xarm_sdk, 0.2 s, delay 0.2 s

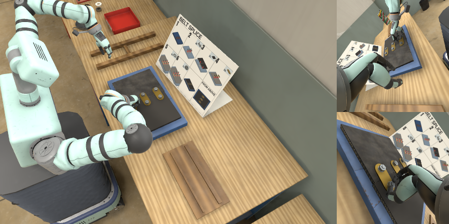R 443 -37 897, 2 1 -100, 93 36 2, 5, tips 15 28 90, 15 53 91, 5 37 59. L 427 247 1000, 0 -1 -100, -43 90 -1, 17, tips 13 -19 104, 13 -60 105, 5 -37 62. Base. Camera 287 -716 1887, 25 50 -83, 90 -44 0
right.set_servo_cartesian([442.8, -36.8, 897.1, 178.6, -0.1, 111.1])
right.set_gripper_position(48)
right.move_thumb(15.1, 27.9, 90.1)
right.move_index(15.4, 53.1, 91.3)
right.move_middle(5.2, 36.9, 58.7)
left.set_servo_cartesian([426.6, 246.7, 1000.0, -179.6, 0.0, -154.6])
left.set_gripper_position(183)
left.move_thumb(13.0, -18.6, 104.2)
left.move_index(12.6, -60.5, 105.2)
left.move_middle(5.4, -36.5, 62.1)
base.move(0.0, 0.0, 0.0)

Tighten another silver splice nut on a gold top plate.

right.set_servo_cartesian([443.3, -36.4, 897.9, 178.5, 0.2, 106.9])
right.set_gripper_position(0)
right.move_thumb(17.1, 43.6, 81.1)
right.move_index(18.6, 37.0, 82.2)
right.move_middle(5.2, 36.9, 55.8)
left.set_servo_cartesian([426.4, 247.2, 1000.1, -179.6, 0.0, -154.5])
left.set_gripper_position(182)
left.move_thumb(13.3, -18.1, 104.1)
left.move_index(12.5, -60.3, 105.2)
left.move_middle(5.4, -36.5, 61.6)
